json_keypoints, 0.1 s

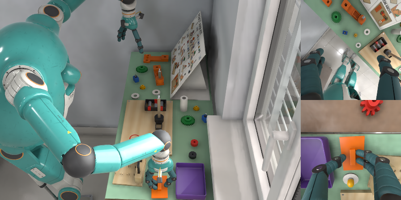R 478 -348 25, 0 0 -100, -100 7 0, 23, tips 0 -20 146, 12 20 147, -12 20 146. L 397 270 261, 0 0 -100, 60 -80 0, 126, tips 0 75 145, 12 -74 147, -12 -74 147. Base. Camera 414 -1147 1114, 3 76 -65, 100 -7 -3
{"right": {"points": [478.1, -348.0, 145.4, 499.8, -349.7, 25.4, 456.5, -346.5, 25.4], "thumb": [0.0, -20.4, 145.7], "index": [11.5, 20.0, 146.5], "middle": [-11.5, 20.2, 146.3]}, "left": {"points": [397.3, 269.5, 380.6, 441.1, 211.2, 260.6, 353.3, 328.0, 260.7], "thumb": [0.0, 75.1, 145.4], "index": [11.5, -74.0, 146.6], "middle": [-11.5, -74.0, 146.5]}, "base": [0.0, 0.0, 0.000]}

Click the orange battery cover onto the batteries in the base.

{"right": {"points": [478.3, -348.0, 144.4, 495.2, -349.4, 24.4, 461.1, -346.9, 24.4], "thumb": [0.0, -14.4, 145.7], "index": [11.5, 16.2, 146.5], "middle": [-11.5, 16.2, 146.3]}, "left": {"points": [397.3, 269.4, 380.7, 441.1, 211.0, 260.6, 353.3, 327.8, 260.8], "index": [11.5, -74.1, 146.5], "middle": [-11.5, -74.1, 146.5]}, "base": [0.2, 0.1, 0.000]}
